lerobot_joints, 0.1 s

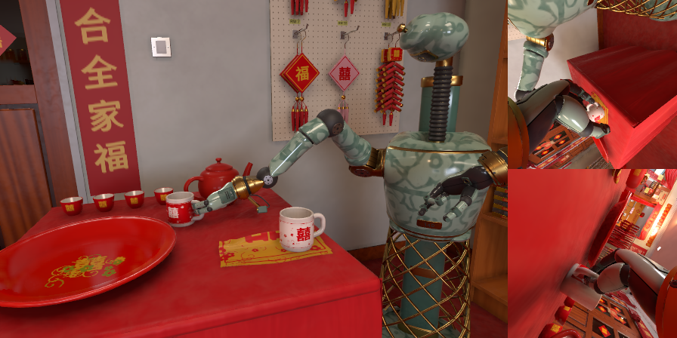R joints 131 11 -38 92 31 26 -76, 439 -541 45, -9 -91 -41, 100 -10 1, 0, tips 13 40 102, 18 46 105, 3 44 106. L joints 102 44 101 108 -59 -53 -93, 388 1 100, 63 -48 -61, 69 70 16, 30, tips 13 -10 105, 13 -69 105, 6 -37 62. Torso joints 412. Camera 1044 -22 327, -85 -48 -22, -49 87 -3
{"right_j1.pos": 131.3, "right_j2.pos": 11.5, "right_j3.pos": -37.6, "right_j4.pos": 91.6, "right_j5.pos": 31.0, "right_j6.pos": 25.6, "right_j7.pos": -75.5, "right_grip.pos": 0, "right_thumb_x.pos": 13.5, "right_thumb_y.pos": 39.6, "right_thumb_z.pos": 102.2, "right_index_x.pos": 17.7, "right_index_y.pos": 46.2, "right_index_z.pos": 104.8, "right_middle_x.pos": 3.3, "right_middle_y.pos": 43.7, "right_middle_z.pos": 106.4, "left_j1.pos": 102.4, "left_j2.pos": 43.6, "left_j3.pos": 100.9, "left_j4.pos": 108.2, "left_j5.pos": -58.5, "left_j6.pos": -53.1, "left_j7.pos": -93.1, "left_grip.pos": 38, "left_thumb_x.pos": 12.7, "left_thumb_y.pos": -9.7, "left_thumb_z.pos": 104.7, "left_index_x.pos": 13.0, "left_index_y.pos": -68.7, "left_index_z.pos": 105.4, "left_middle_x.pos": 5.5, "left_middle_y.pos": -36.9, "left_middle_z.pos": 62.2, "t1.pos": 411.7}

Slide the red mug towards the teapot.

{"right_j1.pos": 132.7, "right_j2.pos": 6.3, "right_j3.pos": -36.7, "right_j4.pos": 98.0, "right_j5.pos": 33.4, "right_j6.pos": 27.5, "right_j7.pos": -74.3, "right_grip.pos": 0, "right_thumb_x.pos": 17.7, "right_thumb_y.pos": 42.4, "right_thumb_z.pos": 101.2, "right_index_x.pos": 17.5, "right_index_y.pos": 41.1, "right_index_z.pos": 103.4, "right_middle_x.pos": 3.3, "right_middle_y.pos": 42.9, "right_middle_z.pos": 106.0, "left_j1.pos": 102.4, "left_j2.pos": 43.5, "left_j3.pos": 100.9, "left_j4.pos": 108.2, "left_j5.pos": -58.6, "left_j6.pos": -53.0, "left_j7.pos": -93.1, "left_grip.pos": 38, "left_thumb_x.pos": 12.7, "left_thumb_y.pos": -9.7, "left_thumb_z.pos": 104.7, "left_index_x.pos": 12.7, "left_index_y.pos": -68.9, "left_index_z.pos": 105.5, "left_middle_x.pos": 5.5, "left_middle_y.pos": -36.9, "left_middle_z.pos": 62.4, "t1.pos": 411.7}
